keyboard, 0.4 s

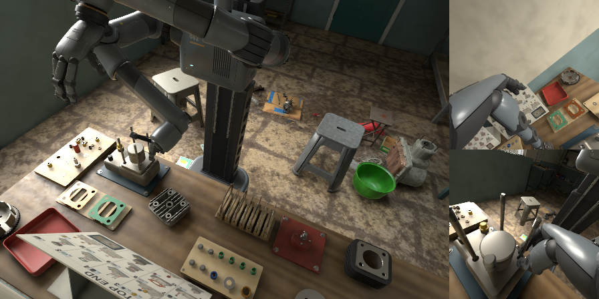R -200 750 663, -34 94 -7, 8 10 99, 0, tips 17 37 124, 25 61 126, 6 44 69, -13 41 61. L -304 377 551, 0 100 0, 43 0 90, 96, tips 17 13 122, 29 -106 123, 6 -107 125, -18 -107 121. Base. Camera 832, 7 72 69, 100 -9 0

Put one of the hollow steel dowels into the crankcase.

R> z8 thumb 0 -6 0 index 0 5 -1 middle 0 0 3 ring 0 -1 2
